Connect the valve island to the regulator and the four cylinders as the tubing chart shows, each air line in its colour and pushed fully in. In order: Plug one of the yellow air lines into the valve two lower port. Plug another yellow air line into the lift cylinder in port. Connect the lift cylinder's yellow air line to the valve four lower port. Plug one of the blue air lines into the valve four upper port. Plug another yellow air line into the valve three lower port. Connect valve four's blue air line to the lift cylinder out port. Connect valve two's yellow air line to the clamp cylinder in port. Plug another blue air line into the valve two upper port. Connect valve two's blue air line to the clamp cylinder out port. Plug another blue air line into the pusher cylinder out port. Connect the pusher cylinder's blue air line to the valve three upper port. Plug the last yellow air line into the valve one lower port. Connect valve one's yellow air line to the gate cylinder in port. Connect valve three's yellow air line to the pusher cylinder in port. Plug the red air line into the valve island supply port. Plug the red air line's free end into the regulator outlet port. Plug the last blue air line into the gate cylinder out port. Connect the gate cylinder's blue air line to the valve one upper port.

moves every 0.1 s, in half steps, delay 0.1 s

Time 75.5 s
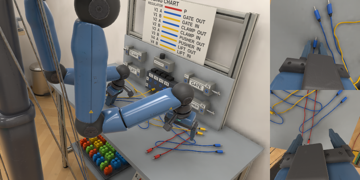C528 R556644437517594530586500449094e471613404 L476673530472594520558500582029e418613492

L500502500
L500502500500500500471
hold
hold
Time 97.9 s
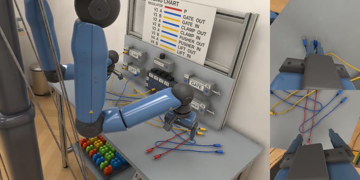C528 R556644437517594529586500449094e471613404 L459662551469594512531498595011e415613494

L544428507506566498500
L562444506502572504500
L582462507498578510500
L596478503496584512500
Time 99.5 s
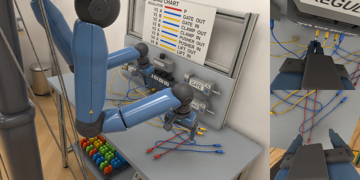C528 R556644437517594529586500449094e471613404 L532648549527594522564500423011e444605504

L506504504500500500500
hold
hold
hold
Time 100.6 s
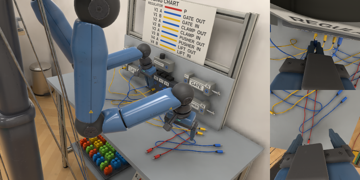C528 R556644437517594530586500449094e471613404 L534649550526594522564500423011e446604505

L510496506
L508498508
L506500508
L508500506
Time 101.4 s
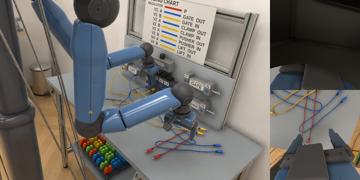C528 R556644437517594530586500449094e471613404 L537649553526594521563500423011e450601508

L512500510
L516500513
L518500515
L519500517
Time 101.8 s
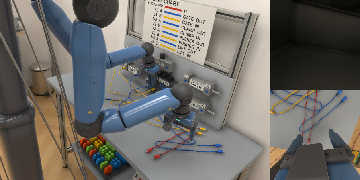C528 R555644437517594530586500449094e471613404 L538649554525594521563500423011e451600509

hold
L512500510
L508500508
L504500504
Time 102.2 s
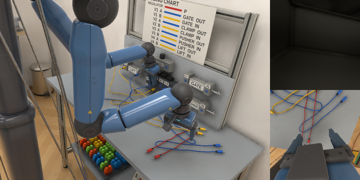C528 R555644437517594530586500449094e471613404 L538649554525595520563500423011e451600509

L500500502
L498498500
L498498498
L498498498
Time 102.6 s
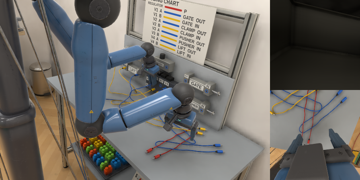C528 R556644437517594529586500449094e471613404 L538649554526594521563500423011e450601508

hold
hold
L498498498500500500514
hold
hold
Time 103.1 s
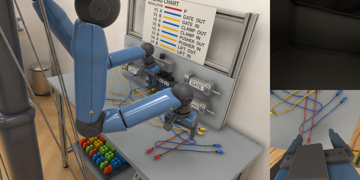C528 R556644437517594529586500449094e471613404 L538649554526594521563500423020e450601508

hold
L496494498
L492486496
L484472489498496500500
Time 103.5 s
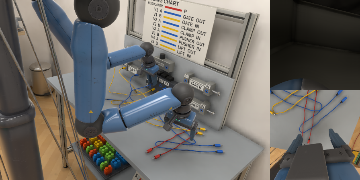C528 R556644437517594530586500449094e471613404 L537647553527594521563500423025e449601507

L471454481498490500500
L453452478500476500504
L433468482500454500500
L414488485500434502500
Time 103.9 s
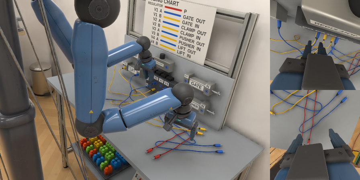C528 R556644437517594530586500449094e471613404 L529639549524594524574499433025e445604505

L406504489500416502500
L404514493500404502500
L402520495500400502500
L402522493500400500500
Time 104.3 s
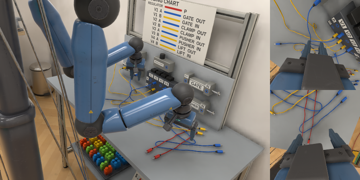C528 R556644437517594530586500449094e471613404 L506641547500594533600499501029e435609499

L406524493500402496500
L408526491502402488500
L412528491503404482500
L414528491503406478500
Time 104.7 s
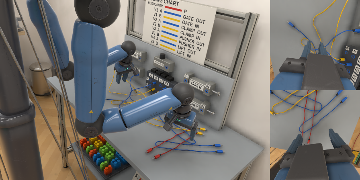C528 R556644437517594530586500449094e471613404 L488645545486595529578493562029e428611497

L418530493501408478500
L420532491497414482500
L424532492494424488500
L432532492494442496500
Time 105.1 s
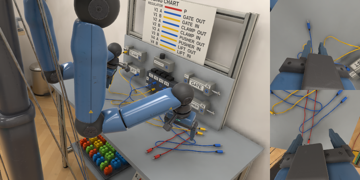C528 R556644437517594530586500449094e471613404 L468653543484597516513486598029e412613491

L446532492494466504500
L462530495494482508500
L480522497494492508500
L492514500496498506500
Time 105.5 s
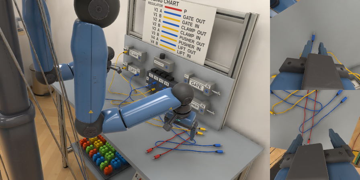C528 R556644437517594530586500449094e471613404 L459660542478597507495491600029e409613489

hold
hold
hold
L500510498498500502500
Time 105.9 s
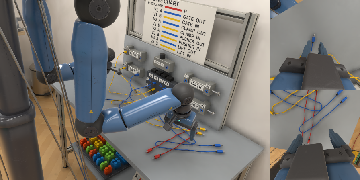C528 R556644437517594530586500449094e471613404 L459660542477597507496492600029e409613490

L500522498496500506500
L498534498490502514500
L496542496485502520500
L498538498492500514500
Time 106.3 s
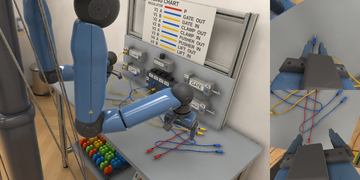C528 R556644437517594530586500449094e471613404 L458668541468595500497499600029e414613493

L500530500498500504500
L500520498
L498512498
hold
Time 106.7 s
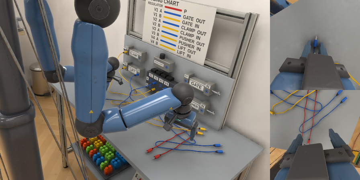C528 R556644437517594530586500449094e471613404 L458673541466594499497500600029e415613494

hold
hold
L500502500500500500471
hold
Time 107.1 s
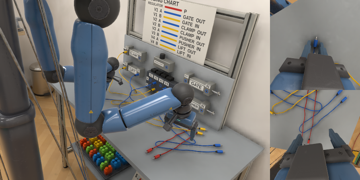C528 R556644437517594530586500449094e471613404 L458673541466594499497500600029e414613494

hold
hold
hold
hold
hold
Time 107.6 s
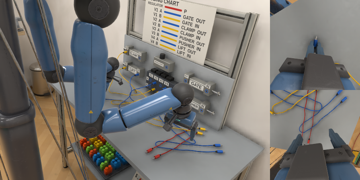C528 R556644437517594530586500449094e471613404 L458673541466594499497500600012e414613493

hold
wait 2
L498490502
L500474504502502498500
L508452508506512490500
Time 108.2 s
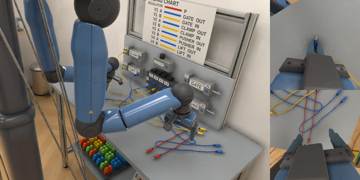C528 R556644437517594530586500449094e471613404 L458671541466594499497500600011e414613493

L516432513513526484500
L527428525512550490500
L539430537510574500500
L547438542504586508500
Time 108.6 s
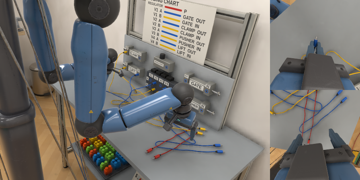C528 R556644437517594530586500449094e471613404 L462659545475596512519492598011e412613491

L551444544500590514500
L551448544497592516500
L553450544496592514500
L555450544498592508500
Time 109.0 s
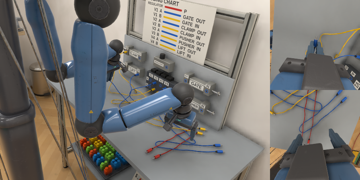C528 R556644437517594529586500449094e471613404 L474644555483594529582497557011e421612497

L557450544500594504500
L559452542500594502500
L561456542500594500500
L561458542500590500500
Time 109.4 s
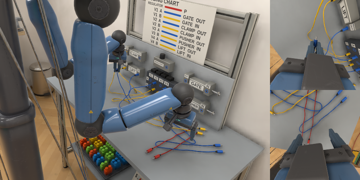C528 R556644437517594530586500449094e471613404 L487634565504594534599501488011e427610503

L559460540500586500500
L557462538500576500500
L555466536500560498500
L547478534500540500500
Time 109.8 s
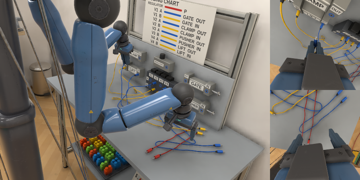C528 R556644437517594530586500449094e471613404 L499626573521594526578501437011e433607510

L537492529500520500500
L525500519500508500500
L514502510
L506502504
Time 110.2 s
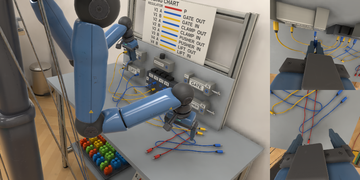C528 R556644437517594529586500449094e471613404 L508624579526594521563500423011e440603518

hold
hold
hold
L504498502500500498500
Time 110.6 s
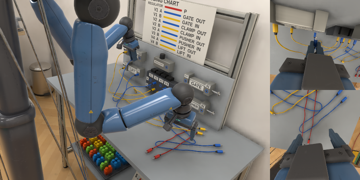C528 R556644437517594530586500449094e471613404 L508624580526594522563500423011e440603518

L508498506
L508498508
L508496506
L508498506
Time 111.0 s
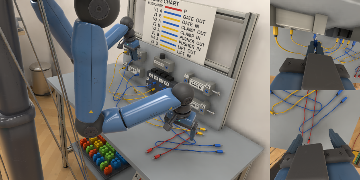C528 R556644437517594530586500449094e471613404 L510624581527594522563500423011e441602519

L508500506
L508500506
L508498506
L508498506
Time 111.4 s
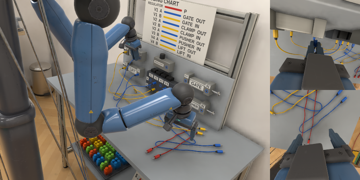C528 R556644437517594530586500449094e471613404 L511624582526594521563500423011e442601520

L510498508
L514498510
L514498510
L514498512
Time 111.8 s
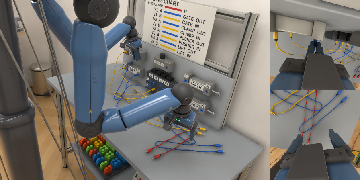C528 R555644437517594530586500449094e471613404 L512623583525595521563500423011e444600522

L518500515
L519500517
hold
L510498508
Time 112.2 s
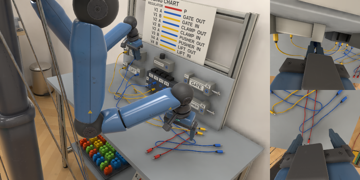C528 R555644437517594530586500449094e471613404 L513624584525595520563500423011e445599522

L506498506
L502498502
L500498500
L498498498
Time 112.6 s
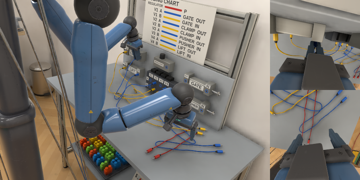C528 R556644437517594529586500449094e471613404 L513624584526594521563500423011e444600522

L496498498
hold
hold
L498498496500500500514
hold
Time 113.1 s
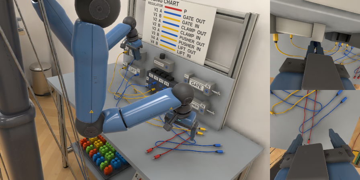C528 R556644437517594529586500449094e471613404 L513624584527594522563500423011e443600521

hold
hold
hold
L498500500
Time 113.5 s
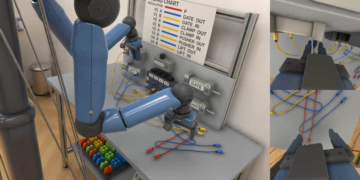C528 R556644437517594530586500449094e471613404 L513623583527594522563500423025e443600521

L498498500
L496490498
L492480494
L484470489
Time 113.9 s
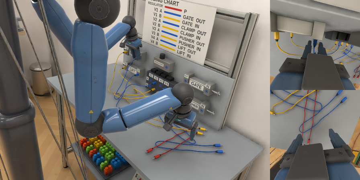C528 R556644437517594529586500449094e471613404 L512621583527594522563500423025e443600521

L473468483
L453484482500502500500
L434502484500504500500
L415518483500506500500
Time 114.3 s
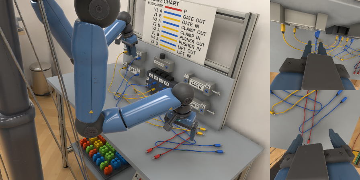C528 R556644437517594530586500449094e471613404 L502618579527594521562500422025e437604518

L399530483500508500500
L393536482500510500500
L393538482500510500500
L393542482500510500500
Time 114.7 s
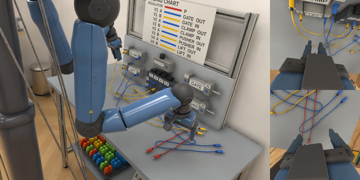C528 R556644437517594530586500449094e471613404 L478625575529594520556500417025e421610507

L395542483500512502500
L399542483500510502500
L404544485500508502500
L416540487500508500500
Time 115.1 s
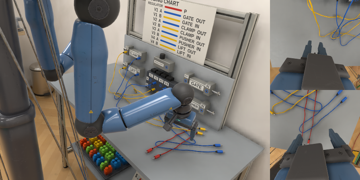C528 R556644437517594530586500449094e471613404 L456635571530594517550500413025e411613494

L430536490500506500500
L450534492
L466532495
L482524497500500502500
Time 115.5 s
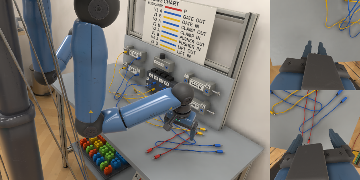C528 R556644437517594530586500449094e471613404 L444642570531594516547500412025e408613486

L492516500
hold
L500502500
hold
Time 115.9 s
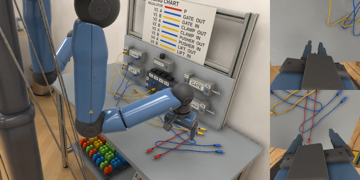C528 R556644437517594530586500449094e471613404 L443645570531594516547500412025e408613486

hold
B501501500
B501509500
B500521500
B500533500
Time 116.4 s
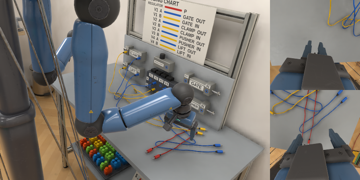C528 R555645438517594530586501449094e468613408 L442644571530594517547501412025e405613489

B501541501
B501545501
B501543501
B500535500
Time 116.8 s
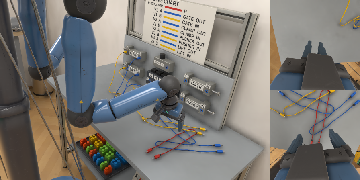C528 R542644454517594529586500449094e457613423 L429645587531594516547500412025e393613504

B500523500
B500510500
hold
hold
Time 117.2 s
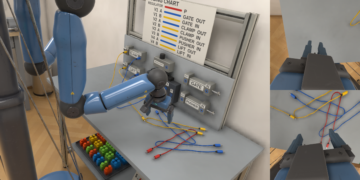C528 R537644461517594529586500449094e453613428 L424645594531594516547500412025e389613509

hold
hold
hold
R500490508500500500460
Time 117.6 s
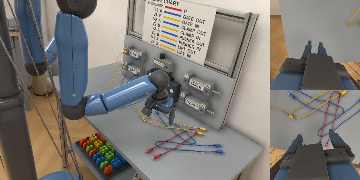C528 R538644460517594530586500449094e453613427 L424645593530594516547500412025e389613509

R504484514500500500460
R511488536500500500460
R520496563500498500500
R525504591500486500460
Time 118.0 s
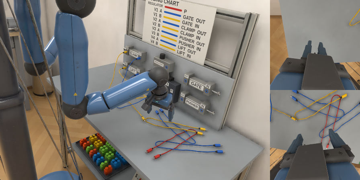C528 R539642467517594529586500449079e458613429 L424645593530594516547500412025e389613509

R524512609500470500460
R524516617500450500472
R524520617502432500500
R522524613502424500500
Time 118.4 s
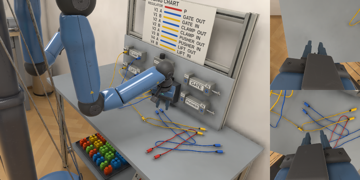C528 R545645491508594532597500477029e475611438 L424645593530594516547500412025e389613509

R521526605502426500500
R519530591502436500500
R516534575502448500500
R510538550502464498500
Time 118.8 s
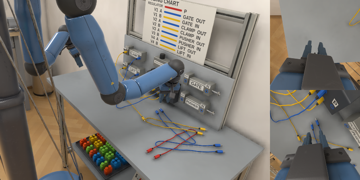C528 R549652513490594532596501528029e491605451 L424645593530594516547500412025e389613509

R505538526500480498500
R502528510500490500500
R500516500
R502508498
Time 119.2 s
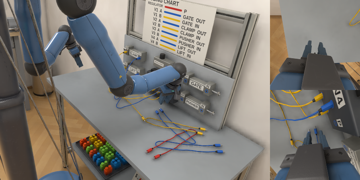C528 R550659519485594530591501542029e494602454 L424645593530594516547500412025e389613509

R500506500
hold
hold
R500500500
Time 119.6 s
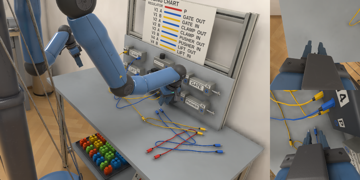C528 R550660519485594531591500542029e494602454 L424645593530594516547500412025e389613509

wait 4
R500498498
hold
hold
hold
R500510500
